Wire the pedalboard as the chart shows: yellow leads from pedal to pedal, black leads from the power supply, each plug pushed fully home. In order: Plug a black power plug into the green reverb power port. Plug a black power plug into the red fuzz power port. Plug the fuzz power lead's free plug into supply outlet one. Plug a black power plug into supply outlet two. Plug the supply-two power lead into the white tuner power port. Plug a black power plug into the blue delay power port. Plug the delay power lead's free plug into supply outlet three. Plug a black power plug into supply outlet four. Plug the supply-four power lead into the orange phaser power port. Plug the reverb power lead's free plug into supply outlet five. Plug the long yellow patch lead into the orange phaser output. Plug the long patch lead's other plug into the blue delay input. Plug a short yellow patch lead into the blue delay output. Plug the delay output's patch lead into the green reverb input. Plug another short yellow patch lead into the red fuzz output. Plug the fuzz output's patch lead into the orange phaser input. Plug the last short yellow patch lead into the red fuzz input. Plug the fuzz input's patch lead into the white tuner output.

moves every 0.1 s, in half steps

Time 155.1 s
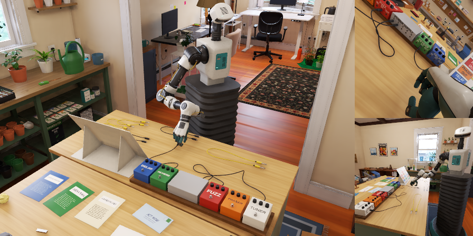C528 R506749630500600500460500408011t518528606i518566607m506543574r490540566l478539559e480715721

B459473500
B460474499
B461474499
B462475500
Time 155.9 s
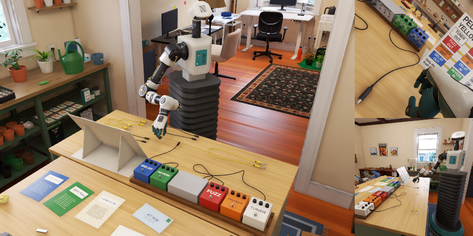C528 R474749649500600500460500408011t518528606i518566607m506543574r490540566l478539559e448715741

B470480500
B472482500
B473483499
B476485500
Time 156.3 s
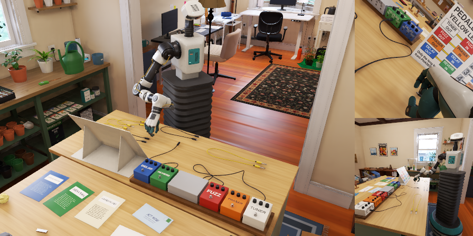C528 R464749655500600500460500408011t518528606i518566607m506543574r490540566l478539559e436715748

B478486500
B480487500
B482488499
B485490500
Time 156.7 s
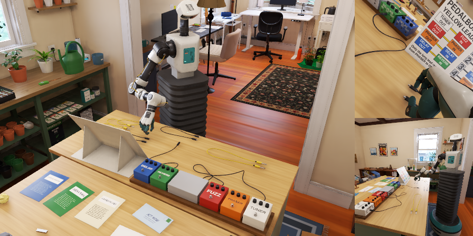C528 R455749661500600500460500408011t518528606i518566607m506543574r490540566l478539559e428715753

B487491500
B489492500
B491494500
B493496500
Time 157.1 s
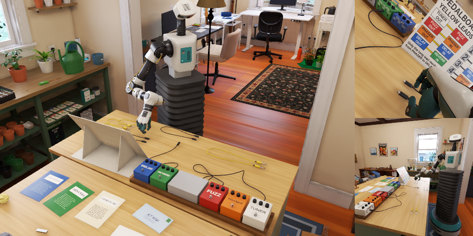C528 R450749663500600500460500408011t518528606i518566607m506543574r490540566l478539559e423715756

B495497500
hold
hold
hold
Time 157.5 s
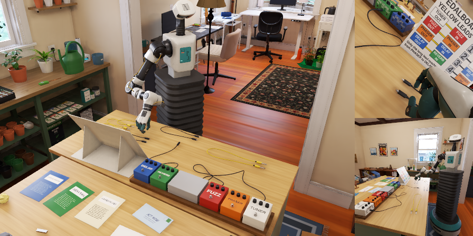C528 R449749664500600500460500408011t518528606i518566607m506543574r490540566l478539559e422715757

hold
hold
hold
R502504501t500502500i500497500
R504506499i500498500
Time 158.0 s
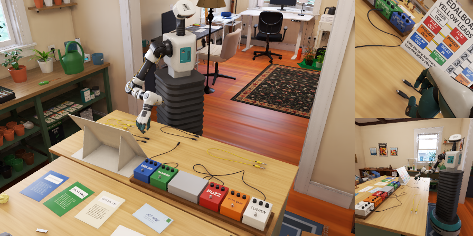C528 R449749664500600500460500408011t518528606i518566607m506543574r490540566l478539559e422715757

R504512499i500498500
R504518499t500502499i500498499
R504524499500502500500t500500501i500500501
R504524499t500501500i500498500m500500499
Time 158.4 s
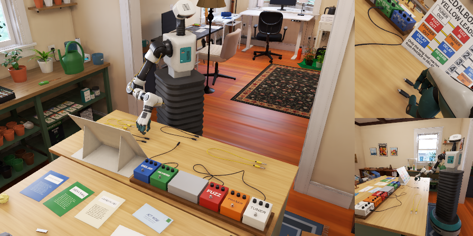C528 R450752664500600500459500409007t518531606i518563607m506543574r490540566l478539559e424717758

R505524497t500499500i500500501m500500501
R504526499t499500500
R504526499t500500501
R504526499500502500500t500500501
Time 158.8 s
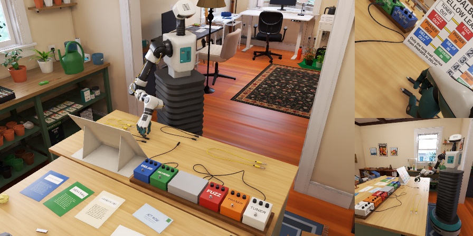C528 R450757664500600500459500409007t517531606i518563608m506543575r490540566l478539559e427719759

R504526499
R502526499
R502524501
R502520501
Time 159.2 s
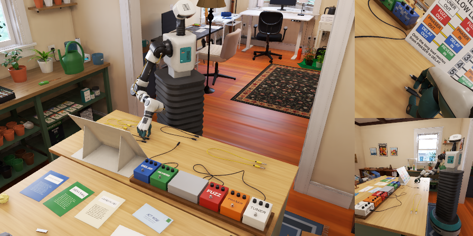C528 R450761663500600500458500409008t517531607i518563608m506543575r490540566l478539559e430720760

R502514501
R502510501
hold
R502504501i500500499
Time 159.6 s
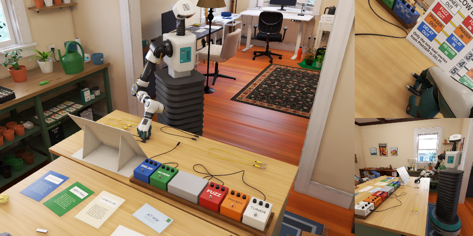C528 R450763663500600500458500409007t517531607i518563608m506543575r490540566l478539559e431721761

hold
hold
hold
hold
Rt500504499i500497500
